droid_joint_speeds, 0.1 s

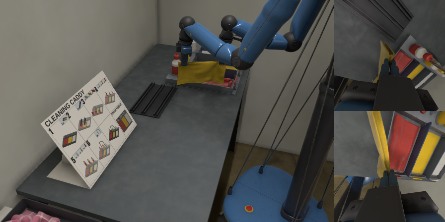R joints -36 8 105 -15 -110 -14, 434 -21 1012, 17 -18 -97, 68 -69 25, 6. L joints -8 18 91 8 -98 54, 575 118 1014, 17 -17 -97, 68 -69 24, 7. Torso joints 831. Base. Camera -259 1337 1708, 51 -66 -56, -79 -61 0

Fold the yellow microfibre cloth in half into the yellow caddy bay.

[-0.03, 0.00, 0.01, -0.01, -0.01, 0.02, 0.95, 0.01, -0.02, 0.03, 0.01, -0.01, -0.01, 0.93, 0.000, 0.144, -0.134, -0.45]
